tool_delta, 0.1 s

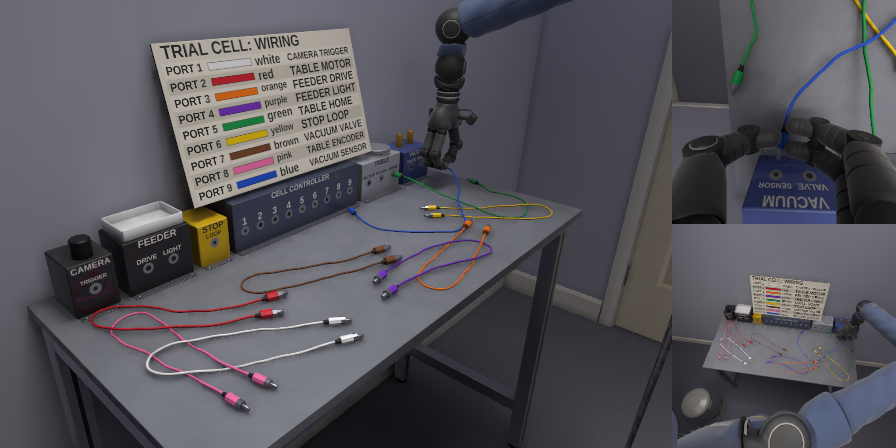R 291 453 1380, 0 100 0, -69 0 -72, 3, tips 0 -15 158, 15 11 160, -15 11 160. Camera 505, 0 41 91, 100 0 0

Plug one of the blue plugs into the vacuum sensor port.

R485493504501500499497t500505497i500497498m500496498
